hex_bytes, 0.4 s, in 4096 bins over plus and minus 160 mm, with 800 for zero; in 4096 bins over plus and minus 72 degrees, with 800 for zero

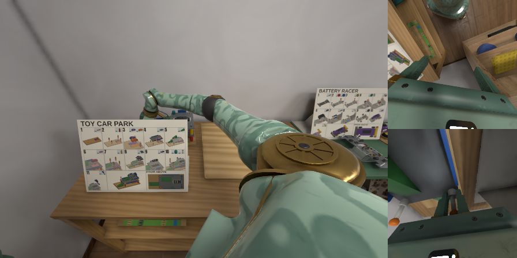R -251 449 535, -33 94 -1, 4 1 -100, 19. L -320 280 -24, 1 100 0, -58 1 -81, 110. Base. Head -54 39. Camera 543, 0 62 78, 100 0 0

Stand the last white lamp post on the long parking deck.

80B7FD82C800800800FFF800800800800800800000800800800800800
